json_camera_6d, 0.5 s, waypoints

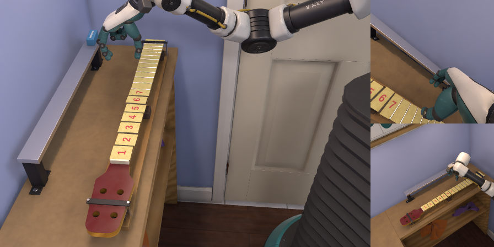R -162 -180 955, 2 75 66, -100 -2 6, 59, tips 15 10 124, 24 84 125, 6 83 125, -10 40 66, -21 39 59. Base. Camera 617, 0 -75 -66
{"arm": {"position": [-0.162, -0.180, 0.955], "rotation": [-0.058, 0.659, -0.750, -0.998, -0.023, 0.057], "gripper": 0.059, "thumb": [0.015, 0.010, 0.124], "index": [0.024, 0.084, 0.125], "middle": [0.006, 0.083, 0.125], "ring": [-0.010, 0.040, 0.066], "little": [-0.021, 0.039, 0.059]}, "base": [0.000, 0.000, 0.000]}

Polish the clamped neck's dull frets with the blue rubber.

{"arm": {"position": [-0.220, -0.258, 1.008], "rotation": [-0.027, 0.659, -0.752, -0.990, -0.121, -0.070], "gripper": 0.035, "thumb": [0.015, 0.021, 0.124], "index": [0.024, 0.071, 0.126], "middle": [0.006, 0.072, 0.126], "ring": [-0.010, 0.041, 0.065], "little": [-0.021, 0.039, 0.059]}, "base": [0.000, 0.000, 0.000]}
